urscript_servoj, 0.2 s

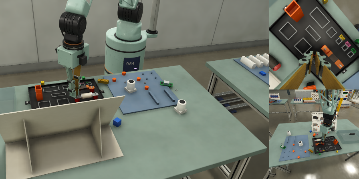R joints 41 37 103 -1 39 100, 603 -503 856, 0 -1 -100, -63 78 -1, 9. Torso joints 5. Base. Camera 1671 -719 1617, -74 37 -56, 38 92 10
servoj([0.7171, 0.6422, 1.8050, -0.0115, 0.6878, 1.7499])
rq_move(242)
set_torso([0.005])
set_base([0.000, 0.000, 0.0000])

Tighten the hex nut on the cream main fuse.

servoj([0.7194, 0.6427, 1.8040, -0.0008, 0.6950, 1.8877])
rq_move(220)
set_base([0.000, 0.000, -0.0001])
